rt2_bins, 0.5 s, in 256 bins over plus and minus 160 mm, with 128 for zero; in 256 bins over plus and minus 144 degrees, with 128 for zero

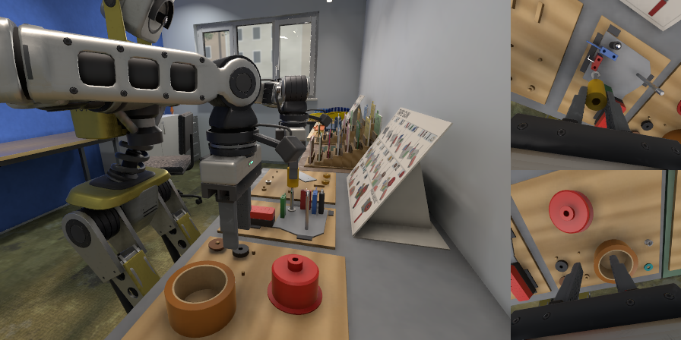R 410 -268 123, 0 0 -100, 1 -100 0, 44. L 437 59 115, 0 0 -100, 27 -96 0, 28. Base. Camera 542 -583 323, -29 91 -30, 95 30 -2

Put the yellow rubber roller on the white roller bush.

0 128 128 128 128 128 128 152 128 128 116 128 128 128 254 128 128 128
